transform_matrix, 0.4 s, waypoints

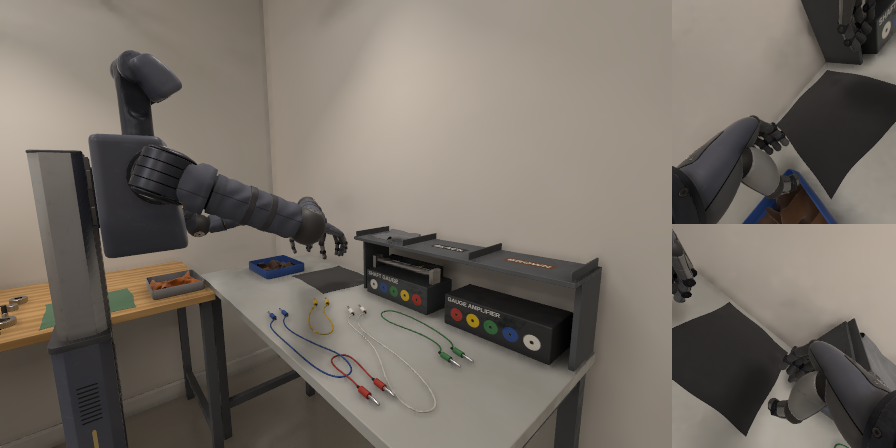R 641 11 137, 4 0 -100, 100 6 4, 46, tips 15 16 124, 21 77 125, 4 78 125, -12 78 122, -28 80 109. L 643 239 113, 4 -2 -100, -95 30 -4, 46, tips 15 -17 125, 21 -77 126, 4 -78 126, -13 -78 122, -28 -79 109. Base. Camera -33 -955 432, 58 80 -15, 81 -59 -2
right matrix: -0.063 0.997 0.039 0.641 0.998 0.063 0.002 0.011 -0.001 0.039 -0.999 0.137; gripper: 0.046; thumb: 0.015 0.016 0.124; index: 0.021 0.077 0.125; middle: 0.004 0.078 0.125; ring: -0.012 0.078 0.122; little: -0.028 0.080 0.109
left matrix: -0.301 -0.953 0.041 0.643 -0.954 0.301 -0.016 0.239 0.003 -0.043 -0.999 0.113; gripper: 0.046; thumb: 0.015 -0.017 0.125; index: 0.021 -0.077 0.126; middle: 0.004 -0.078 0.126; ring: -0.013 -0.078 0.122; little: -0.028 -0.079 0.109
base: 0.000 0.000 0.000

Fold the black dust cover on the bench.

right matrix: -0.066 0.998 -0.004 0.707 0.998 0.066 -0.002 0.012 -0.001 -0.005 -1.000 0.048; little: -0.027 0.080 0.109
left matrix: -0.279 -0.960 0.003 0.721 -0.960 0.279 0.005 0.217 -0.005 -0.002 -1.000 0.051; little: -0.028 -0.080 0.109
